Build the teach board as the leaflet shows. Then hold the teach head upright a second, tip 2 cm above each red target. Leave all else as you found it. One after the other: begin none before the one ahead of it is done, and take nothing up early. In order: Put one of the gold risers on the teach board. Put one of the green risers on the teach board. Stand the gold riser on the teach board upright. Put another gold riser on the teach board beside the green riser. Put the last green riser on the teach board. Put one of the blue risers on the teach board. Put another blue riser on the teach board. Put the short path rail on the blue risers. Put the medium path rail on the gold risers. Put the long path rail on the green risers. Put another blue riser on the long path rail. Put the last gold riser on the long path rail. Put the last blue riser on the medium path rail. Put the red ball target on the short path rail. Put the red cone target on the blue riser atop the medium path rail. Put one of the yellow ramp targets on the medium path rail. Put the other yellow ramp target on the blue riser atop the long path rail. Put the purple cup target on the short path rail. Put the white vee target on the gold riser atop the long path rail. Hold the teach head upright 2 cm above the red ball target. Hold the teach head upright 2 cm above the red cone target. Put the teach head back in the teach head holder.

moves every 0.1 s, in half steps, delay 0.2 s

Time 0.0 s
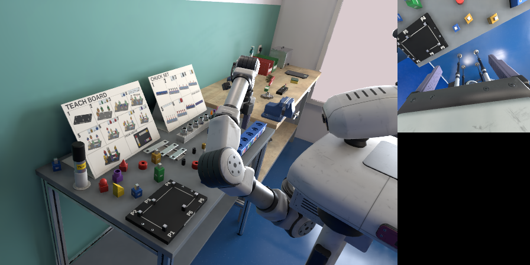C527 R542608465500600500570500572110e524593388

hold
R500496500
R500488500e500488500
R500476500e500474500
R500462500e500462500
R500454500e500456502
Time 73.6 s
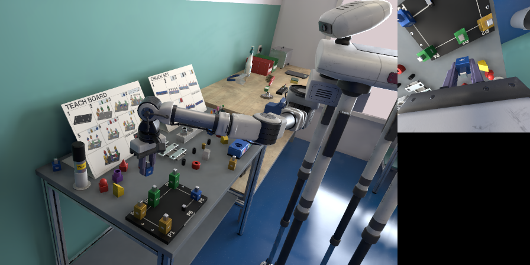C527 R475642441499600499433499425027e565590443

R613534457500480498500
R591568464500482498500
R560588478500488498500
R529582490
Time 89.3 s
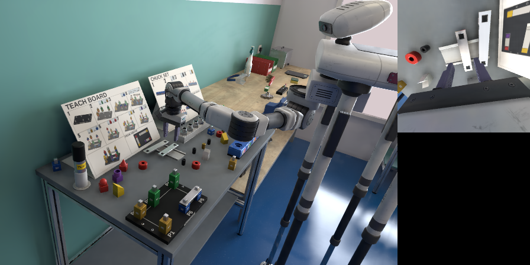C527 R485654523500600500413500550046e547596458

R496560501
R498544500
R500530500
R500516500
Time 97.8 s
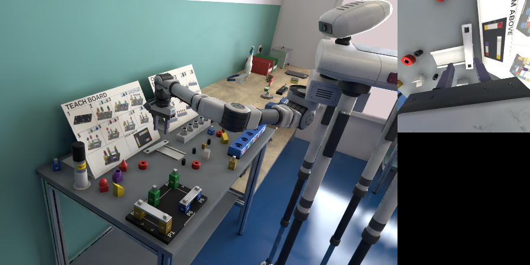C527 R473648528500600499414500551046e541593467

hold
R500500500500500500500
hold
R500500500
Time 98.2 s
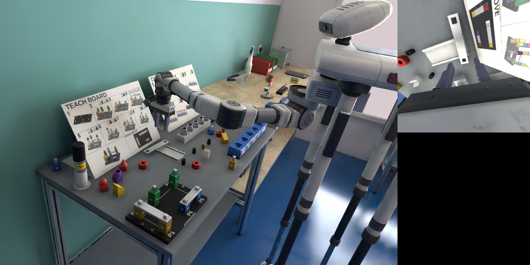C527 R472648534500600500419500558046e538594473

hold
hold
R489502475
R479508455
R480522459
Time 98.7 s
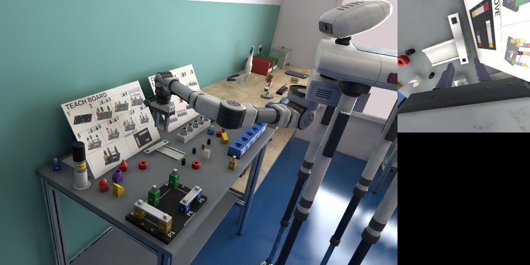C527 R472649534500600500418500558046e538594473

R490534479
R497530495
hold
hold
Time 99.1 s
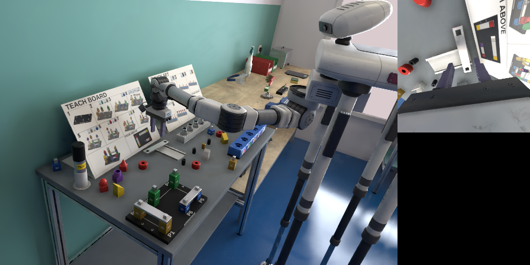C527 R469653527500600500418500558046e539596471

hold
hold
R502530500
R502558498
R500572498
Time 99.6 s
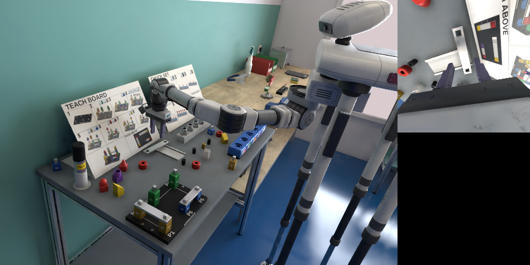C527 R469654527500600500418500558046e539597470

R500560500
R500546500
R500530500
R500516500
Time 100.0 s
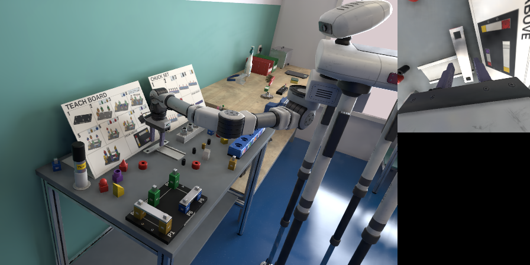C527 R469666527500600500418500558046e539603470

hold
hold
hold
R500500500500500500460
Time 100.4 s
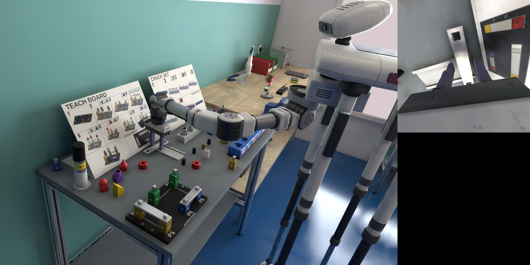C527 R469670527500600500418500558046e539605470

R500500500500500500460
R500500500500500500460
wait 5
R500500500500500500465
hold
R500482500
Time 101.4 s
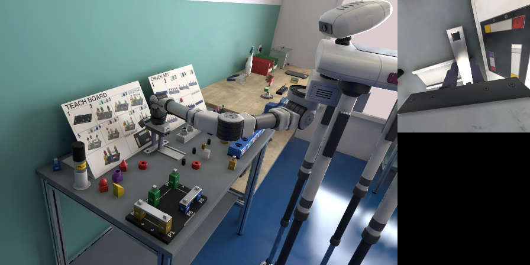C527 R469670527500600500418500558028e539605470

R500448500
R500410498
R503386495e502450498
R508386473
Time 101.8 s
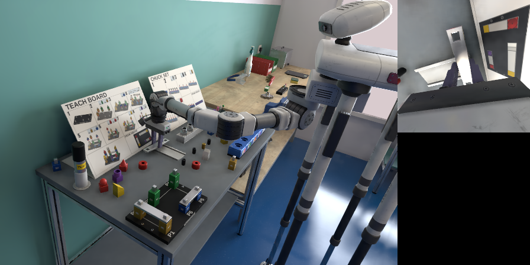C527 R469668527500600500418500558027e539602470

R513404437500498500500
R520436404500496500500
R525472383500496500500
R529496375500496500500
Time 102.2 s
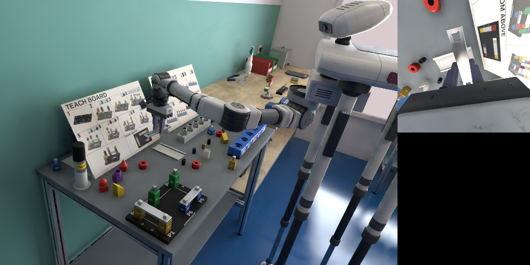C527 R471644521500600500418500557027e542592466

R529504371500496498500
R529504371500496498500
R529504373500496500500
R527504373498496500500
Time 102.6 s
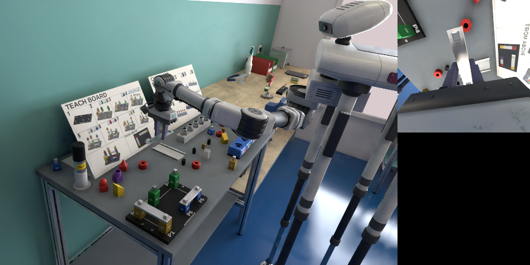C527 R476641500499600500417499555027e554591452

R527504373498496500500
R529504371500496500500
R529506371500496500500
R526510387500496500500
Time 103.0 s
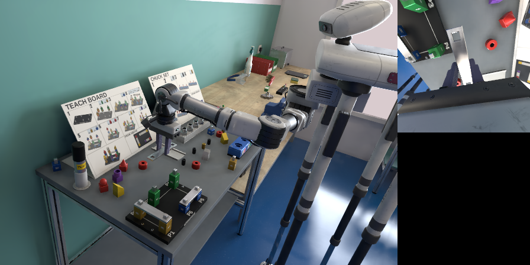C527 R482642471500600500415500553027e567592442

R519520412498496500500
R512520445
R505512475
hold
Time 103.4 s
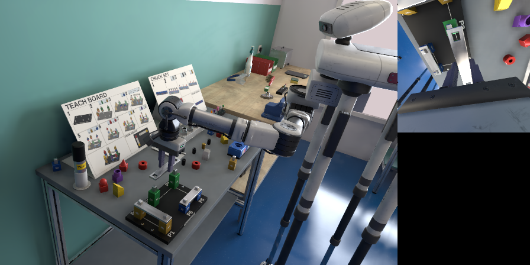C527 R488644448500600500414500550027e576594436

hold
hold
hold
R498506502
R495512503
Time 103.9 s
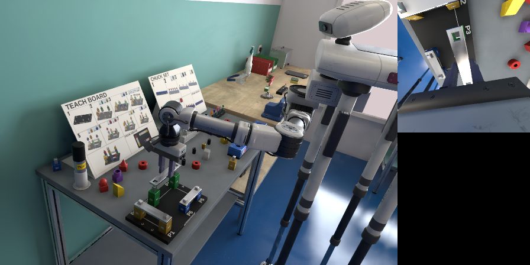C527 R488646445500600500413500550027e577594435

R498516502
R498514500
R500514498
R500516500
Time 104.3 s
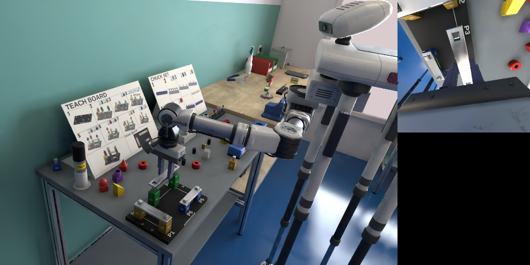C527 R488648445500600500414500550027e577595435

R500522500
R500524500
R500522500
R500516500
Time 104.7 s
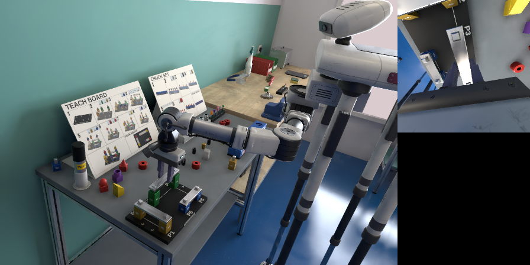C527 R488651445500600500414500550027e577597435

hold
hold
R500510500500500500519
hold
hold
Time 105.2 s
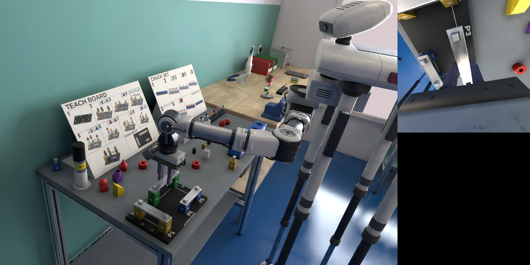C527 R488654445500600500414500550027e577598435

hold
hold
hold
R503480505500498500500
R505448515500496500500
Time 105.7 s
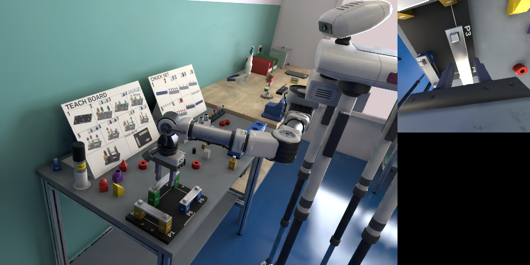C527 R488655445500600500414500550046e577599435

R515436546500488500500
R530452588500474500500e509480498
R544478622500464500500
R547492633500462500500
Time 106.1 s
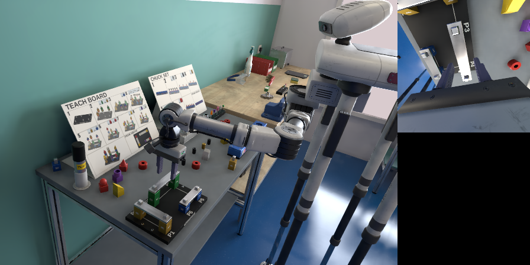C527 R488649447500600500412500548046e578595435

R547496635500462498500
R547496635502460498500
R547496637502460498500
R549496637502460500500
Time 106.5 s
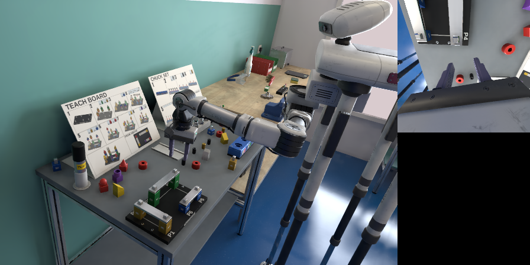C527 R498644474500600499403500523046e578592435

R549496637502460500500
R549496637500460500500
R547496637502460498500
R547496637502460498500e434482551
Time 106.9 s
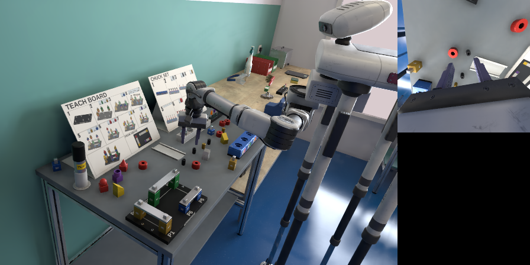C527 R508643502499600499400499495046e572589439

R547496635502460498500e429480563
R549496635500462500500e427474572
R549496635500460500500e427472585
R549494637502460500500
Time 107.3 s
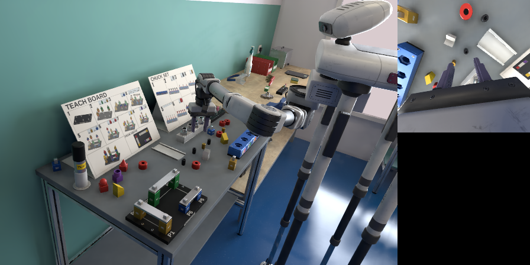C527 R517642529500600500405500467046e558584450

R547494635502460500500
R547494635502460500500
R545510626502462500500
R539536613502468498500
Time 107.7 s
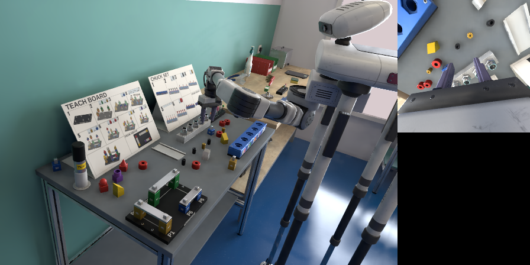C527 R527641556500600499418499443046e544578469

R528556580502476498500
R512566539
R502554509
R498528498
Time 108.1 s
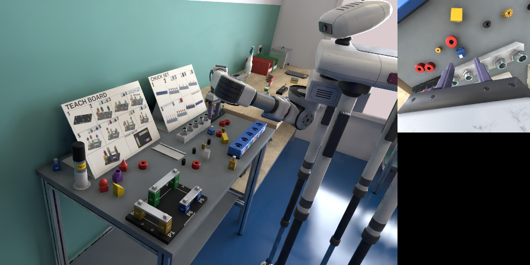C527 R534647579500600500433500426046e534576490

R500508498
hold
hold
hold
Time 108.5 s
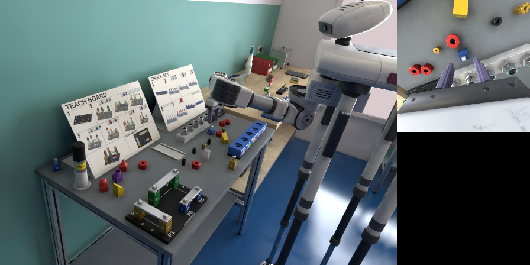C527 R535654580500600500434500425046e533579491

R500532500498490500500
R500562500498482500500
R502574502500484500500e488538510
R500564500500492502500e489536504
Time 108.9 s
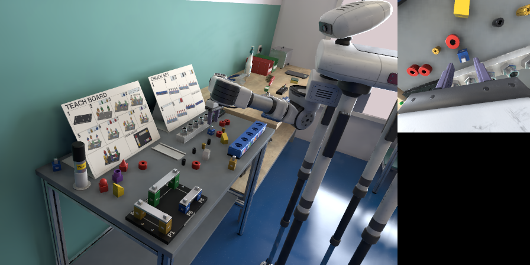C527 R535658580500600500437500422046e533580492

R500548500e492524507
R500532500e495516503
R500516500e498510500
Re500502500
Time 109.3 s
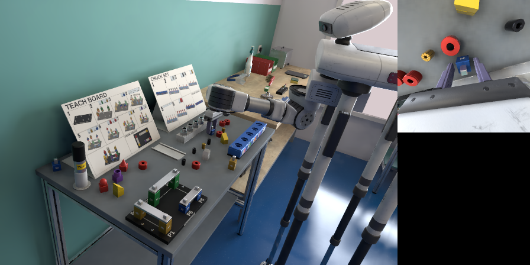C527 R535670580500600499441499419046e530587494

hold
hold
hold
R500500500500500500460
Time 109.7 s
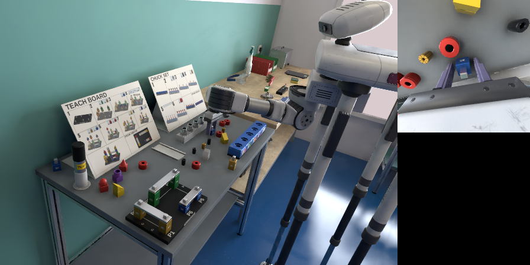C527 R535671580500600499441499419046e530588494

R500500500500500500460
R500500500500500500460
hold
R500500500500500500461
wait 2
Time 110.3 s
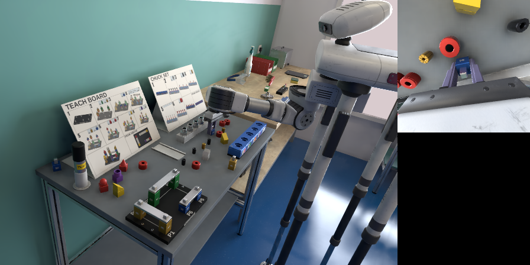C527 R535671580500600499441499419028e530588494

hold
R500480500
R500446500
R500408498
R499382494
R490384469500498498500
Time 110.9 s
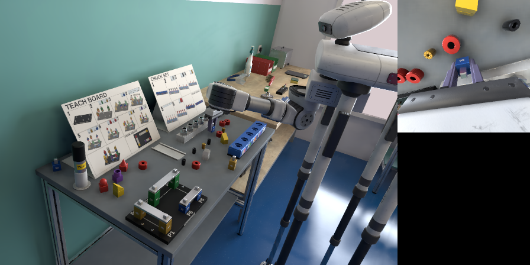C527 R535664580499600500441499419027e531585493

R479404434
R468440401500498498500
R460472381500498500500
R458494372498496500500
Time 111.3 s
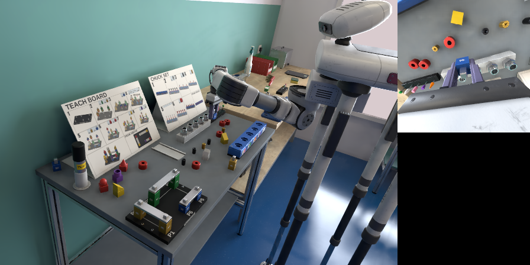C527 R533645574500600500442500418027e537574485

R458500370
R458500372500496500500e570520402
R458500372e572524411
R458500370498496500500
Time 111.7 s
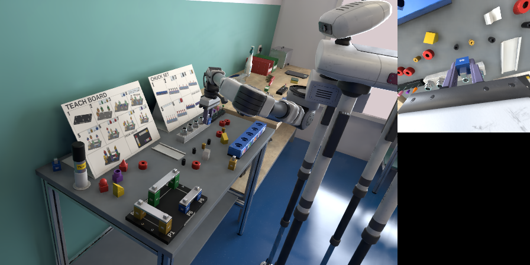C527 R524641546500600500444500417027e549575463

R458502370
R458500372498496500500
R458500372
R458500372500498502500
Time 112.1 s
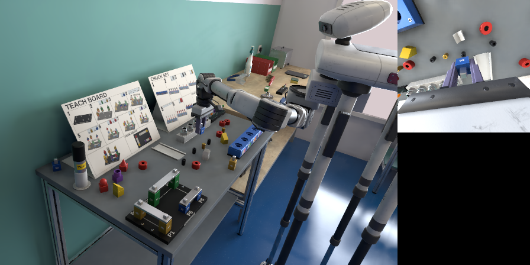C527 R517641523500600500446500416027e564579447

R458500372500498502500
R458500372500496500500
R458500372500496500500
R460500373498496500500
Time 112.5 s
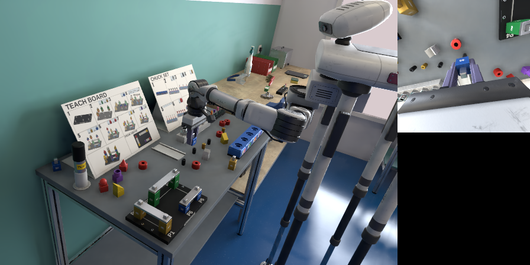C527 R507641494500600500447500415027e576582438

R460500373
R463506386498498502500
R470518410500498502500
R481520443
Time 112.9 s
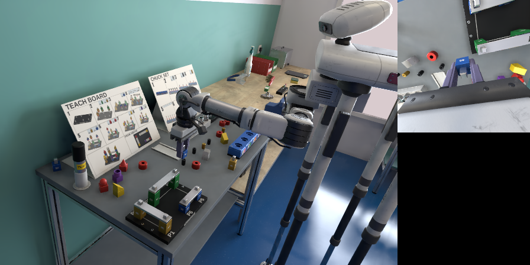C527 R499641468501600500449501414027e582585435

R491510476
R497502495
hold
hold
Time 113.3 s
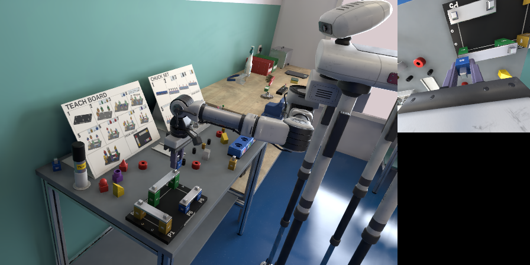C527 R496644458500600500450500414027e583587434

hold
R495502503
R493504505498498498500
R495508503
R500508502
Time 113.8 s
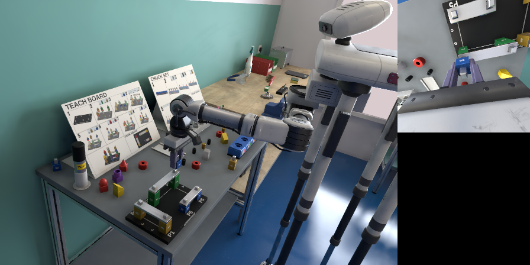C527 R495645458500600500450500414027e582587434

R500510500
R500512500
R500516500
R500518500
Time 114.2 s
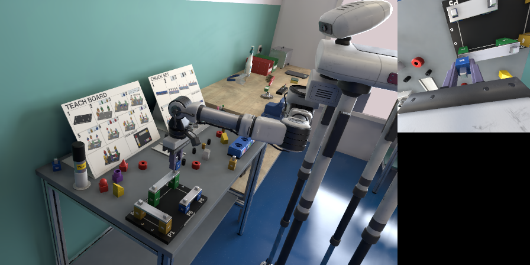C527 R495646458501600499450500413027e581588435

R500518500
R500520502
R500514502
R500504502
